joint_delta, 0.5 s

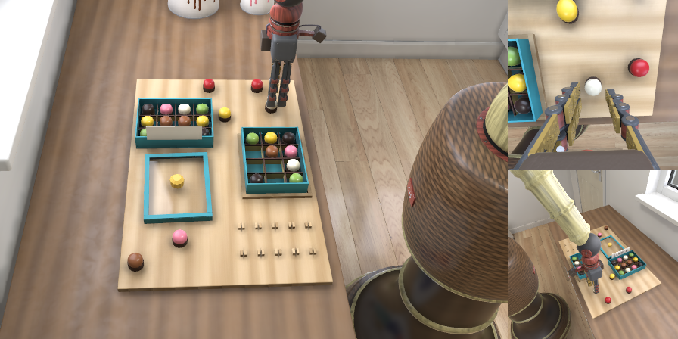R joints 29 25 32 96 0 26 -35, 497 -255 848, 0 0 -100, 11 -99 0, 38. Torso joints 259. Base. Camera 572 798 1722, -3 -68 -74, -100 -4 7

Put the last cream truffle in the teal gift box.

R500519508491499483501500 B500500500
